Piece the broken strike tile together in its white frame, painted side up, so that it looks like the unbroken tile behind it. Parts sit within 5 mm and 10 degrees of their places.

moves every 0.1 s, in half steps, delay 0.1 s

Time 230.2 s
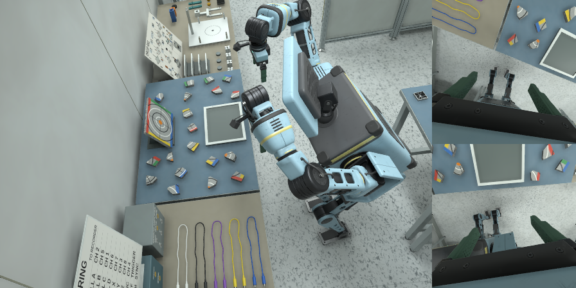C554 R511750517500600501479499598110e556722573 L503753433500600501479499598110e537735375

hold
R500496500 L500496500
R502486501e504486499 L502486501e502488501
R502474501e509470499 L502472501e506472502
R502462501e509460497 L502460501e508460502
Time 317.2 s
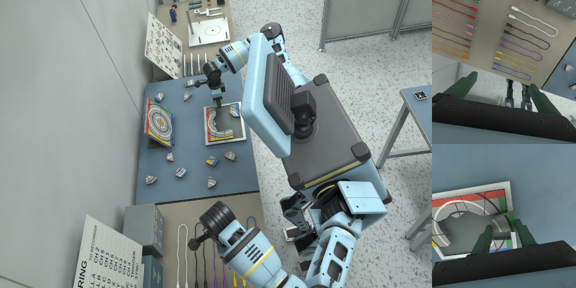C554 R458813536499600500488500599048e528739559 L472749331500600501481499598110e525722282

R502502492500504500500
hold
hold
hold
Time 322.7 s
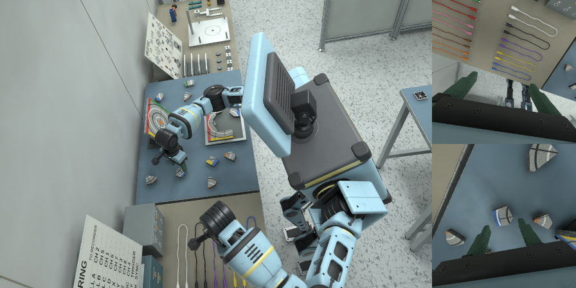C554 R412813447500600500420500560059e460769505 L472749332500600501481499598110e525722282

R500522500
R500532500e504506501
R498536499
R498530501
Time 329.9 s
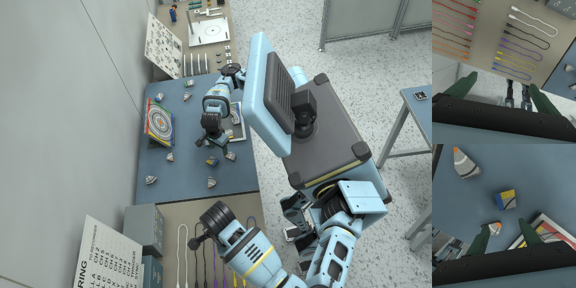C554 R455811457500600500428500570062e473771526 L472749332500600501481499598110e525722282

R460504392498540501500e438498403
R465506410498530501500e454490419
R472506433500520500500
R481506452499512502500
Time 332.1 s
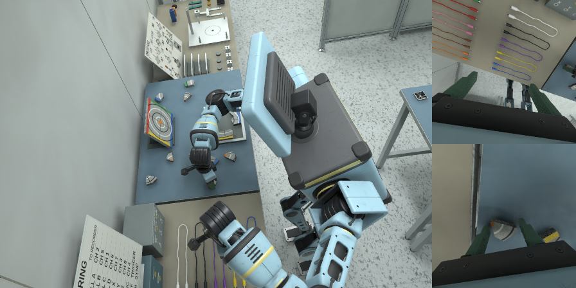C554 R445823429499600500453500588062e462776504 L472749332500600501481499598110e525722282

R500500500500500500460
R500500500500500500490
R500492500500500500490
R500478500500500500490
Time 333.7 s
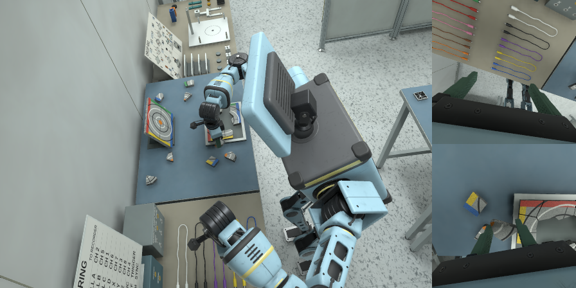C554 R457811482499600499473501596048e498758551 L472749332500600501481499598110e525722282

R527502611502512499500
R525504610502512501500
R523506601500512500500
R520508586500508500500
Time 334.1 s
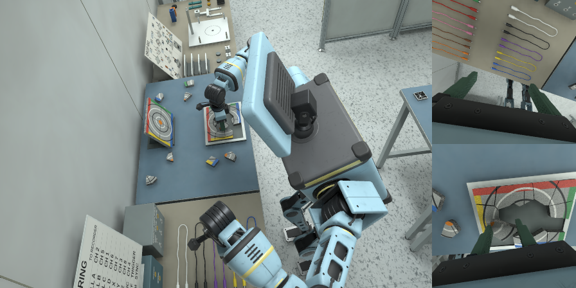C554 R463812506500600500482500598048e520745559 L472749332500600501481499598110e525722282

R515510567500506500500e553474506
R511510547
R506506527
R503502511
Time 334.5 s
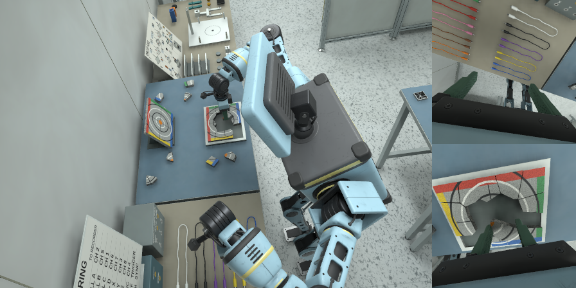C554 R466814519500600499486501599048e529740560 L472749332500600501481499598110e525722282

hold
hold
R500502500
R501506498
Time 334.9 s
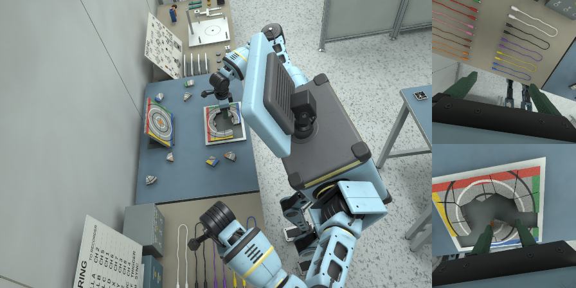C554 R466814520500600499486501599048e529740560 L472749332500600501481499598110e525722282

R501508498
R500510500
R500510500
R500510500
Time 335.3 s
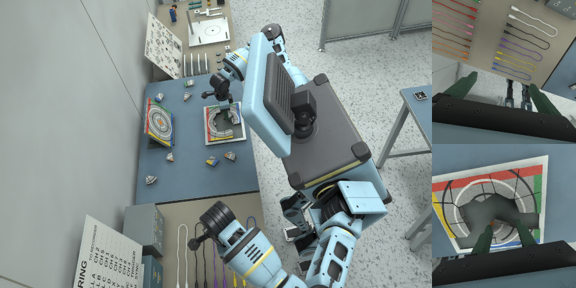C554 R466816520500600499486501599048e529740560 L472749332500600501481499598110e525722282

R500510500
R500510500
R500510500
R500510500
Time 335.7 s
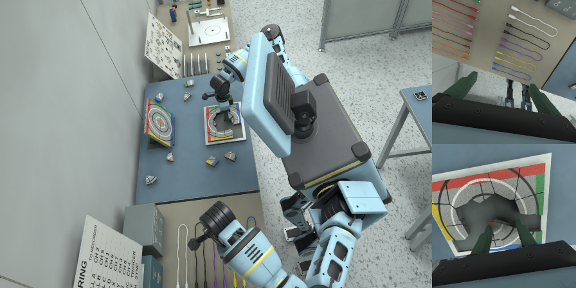C554 R466819520500600499486501599048e528741560 L472749332500600501481499598110e525722282

R502508501
R502506501502502501500
R502504499
R502502499
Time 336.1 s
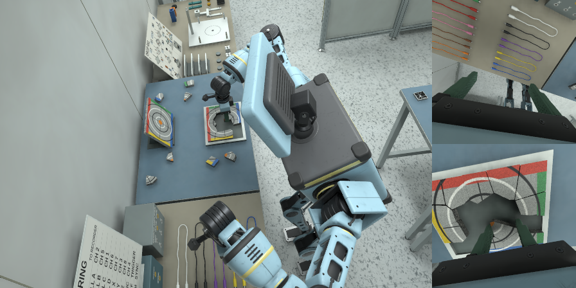C554 R466820520500600500487500599048e527741559 L472749332500600501481499598110e525722282

hold
hold
R500500500500500500510
R500500500500500500508
hold
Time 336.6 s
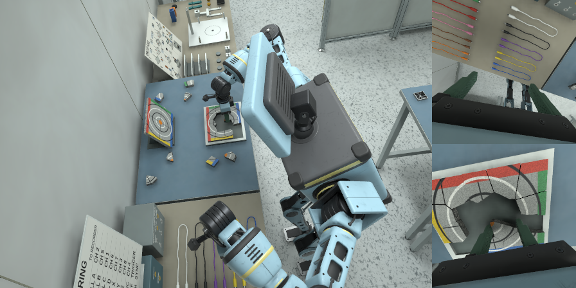C554 R467820520499600500487500599057e528741560 L472749332500600501481499598110e525722282

hold
R500498500
R498486499500498500500
R493470496500496500500
R475464480500486500500
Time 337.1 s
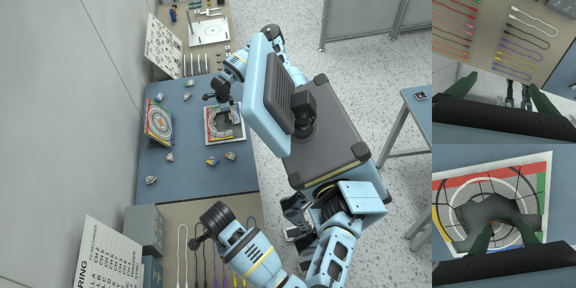C554 R466817519499600500486500599056e528741559 L472749332500600501481499598110e525722282

R453466463498474499500
R427476444498460499500
R408486432500446500500
R401494426502436501500
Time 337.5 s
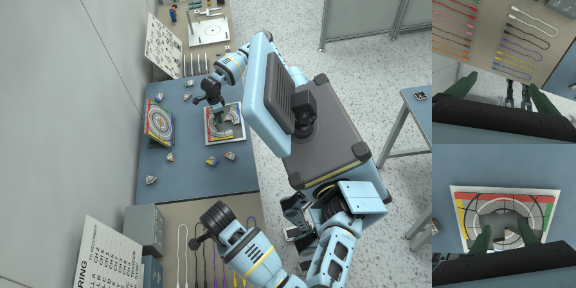C554 R451811508500600499457501590056e511751556 L472749332500600501481499598110e525722282

R403498426502430501500e385552446
R403500426500426500500
R402500424499422502500
R404502425499424502500
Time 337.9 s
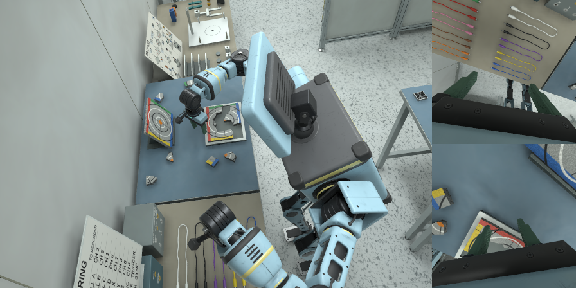C554 R429811492500600499415500553056e487762543 L472749332500600501481499598110e525722282

R403500426499426502500
R403504426502430501500
R405506429501438502500
R417506437499452502500
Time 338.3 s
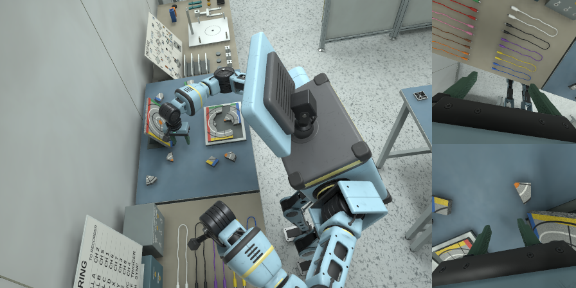C554 R408811475500600500400500503056e468765522 L472749332500600501481499598110e525722282

R432508450499464502500e456490426
R450508466501478502500
R467508479501488502500
R484506491499494502500
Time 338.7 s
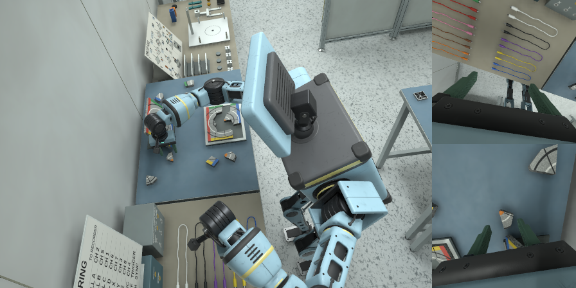C554 R396813467500600500401500483056e460763508 L472749331500600501481499598110e525722282

R494502498
hold
hold
R500514500500500500488
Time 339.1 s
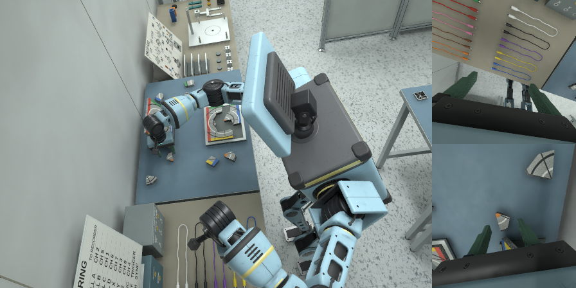C554 R395813466500600500402499482056e460763508 L472749332500600501481499598110e525722282

R500528500
R502534501
R500532500
R500526500
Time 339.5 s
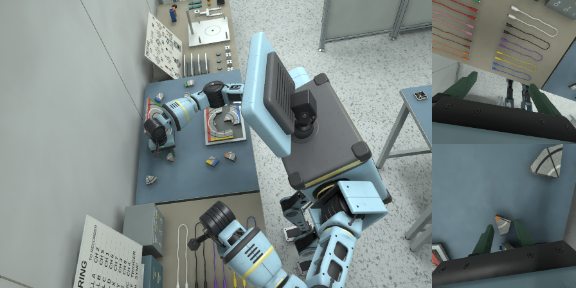C554 R395819466500600500402500482044e461766507 L472749332500600501481499598110e525722282

R500518500
R500508500
hold
hold
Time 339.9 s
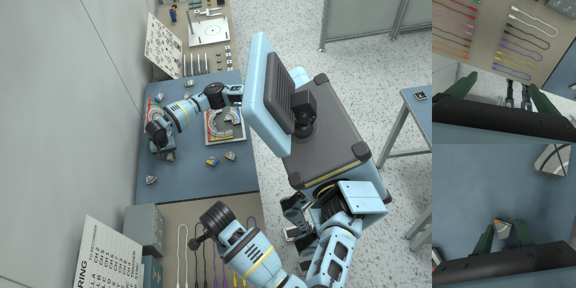C554 R396822466500600500402500482044e461768507 L472749332500600501481499598110e525722282

R500500500500500500460
R500500500500500500460
R500500500500500500462
hold
R500498500
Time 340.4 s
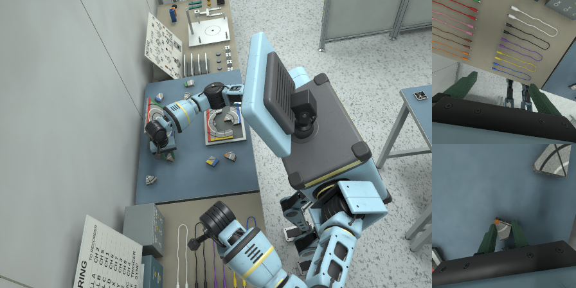C554 R396822466500600500402500482031e461768507 L472749332500600501481499598110e525722282

R500484500
R502468501500504500500
R518452501500516500500
R543448505500534500500
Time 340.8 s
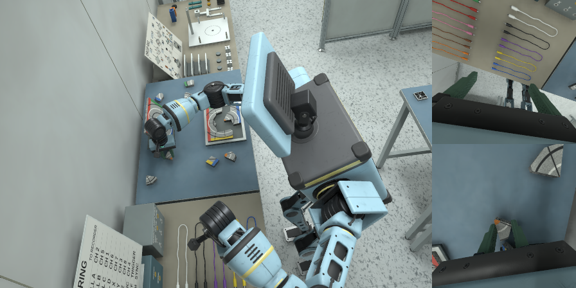C554 R397816466499600500401499487031e461766509 L472749331500600501481499598110e525722282

R570464511500554500500
R591486517500570500500e539502571
R598496528501584498500
R597498540499592498500
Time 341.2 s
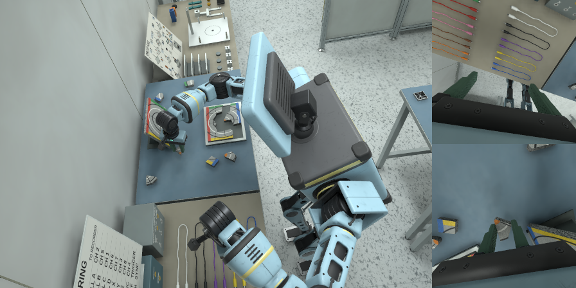C554 R415810470498600500407498538031e470766524 L472749332500600501481499598110e525722282

R590500548499596498500
R582502552499596498500
R577502557499598498500
R576500561499598498500e572474566
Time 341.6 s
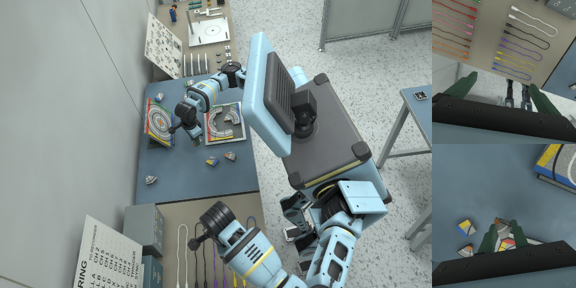C554 R434811481499600500457500590031e484765540 L472749332500600501481499598110e525722282

R575500563501598498500e577464563
R575502563501596498500
R579502568500596500500
R585504572498596499500
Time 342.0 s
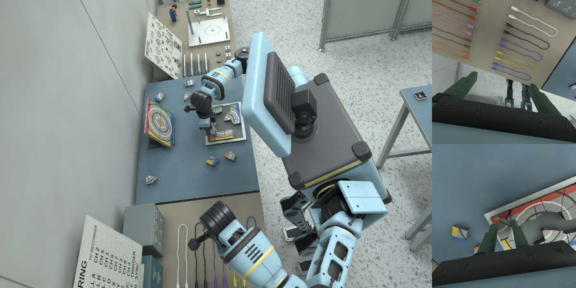C554 R451811496499600500529500596031e503756553 L472749332500600501481499598110e525722282

R579506568498582499500
R568510557501562498500
R550510542501542498500
R535510530500526500500
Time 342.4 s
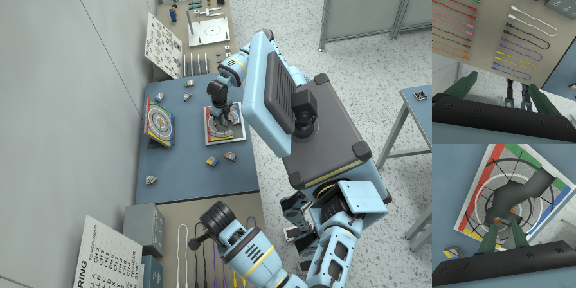C554 R466813508500600500571500570031e522743559 L472749332500600501481499598110e525722282

R519506519500514500500
hold
R500500500
hold
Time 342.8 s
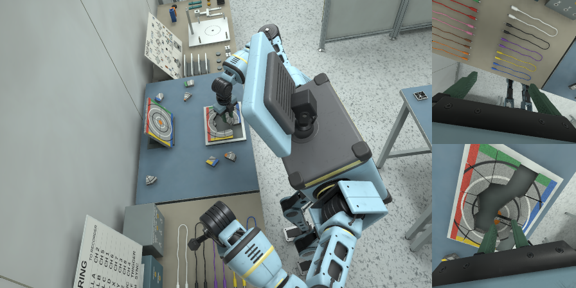C554 R469814510500600500575500566031e525741559 L472749332500600501481499598110e525722282

R500500500
R500502500
R500506500
R500508500
R500510500
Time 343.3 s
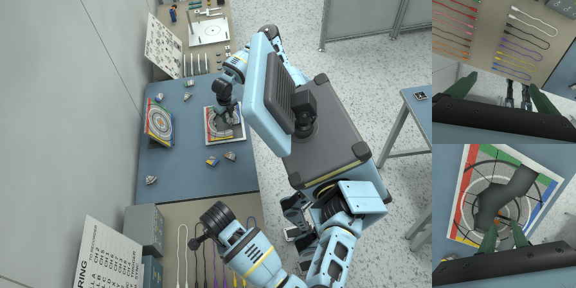C554 R469815510500600500575500566031e525741559 L472749332500600501481499598110e525722282

R500510500
R500508500
R500508500
R500508500
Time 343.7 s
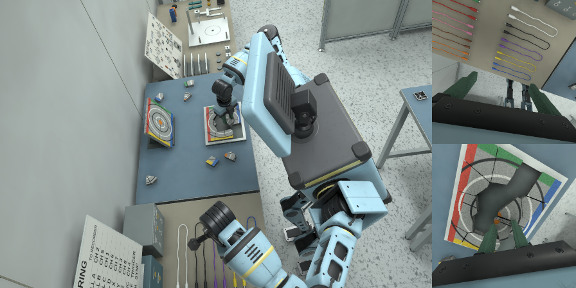C554 R469817510500600500575500566031e524741559 L472749332500600501481499598110e525722282

R500508500
R500508500
R499506502
R501502502
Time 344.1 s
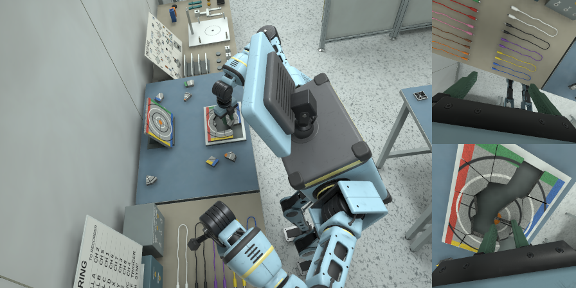C554 R469818510500600500575500566031e524742559 L472749332500600501481499598110e525722282

R501500502
R501500502
hold
R500500500
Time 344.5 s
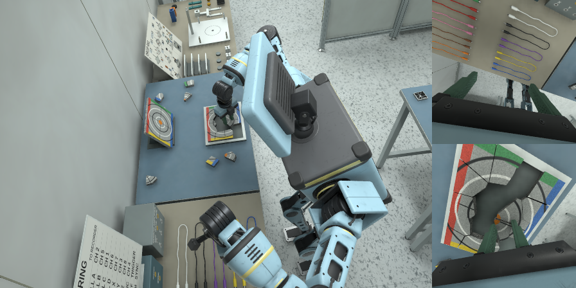C554 R469819511500600500575500566031e524741559 L472749332500600501481499598110e525722282

R500500500500500500526
hold
hold
hold
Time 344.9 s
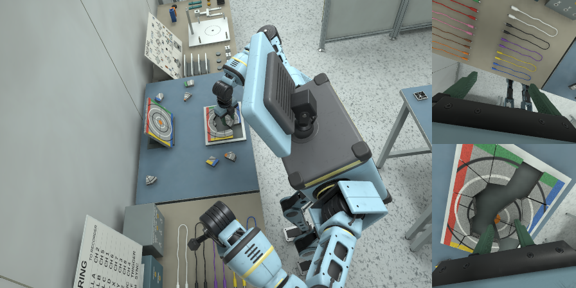C554 R469819511500600500575500566057e524741559 L472749332500600501481499598110e525722282

hold
R499490498
R495474494
R476468482500498500500
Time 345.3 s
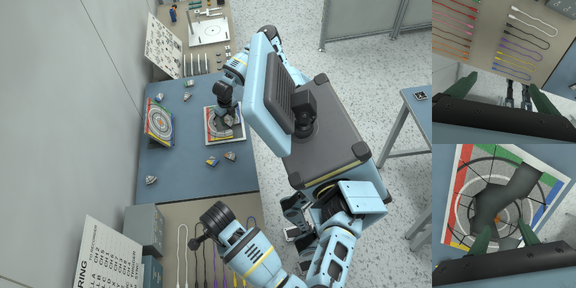C554 R469817511500600500575500566057e524741559 L472749332500600501481499598110e525722282

R454472465501494502500
R428484447503490503500
R410492433505486504500
R400496423505484504500e380576449
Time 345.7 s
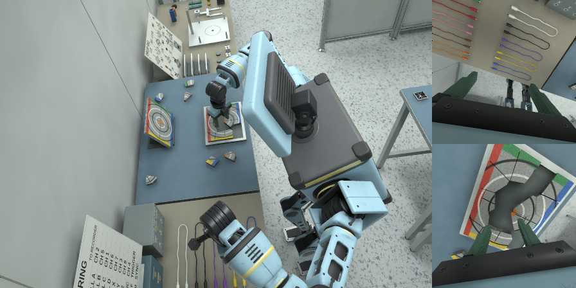C554 R457812502498600501571500570057e507754555 L472749332500600501481499598110e525722282

R399498421505482506500e384560435
R400498423506480508500
R400500423506478508500
R400500423506478508500
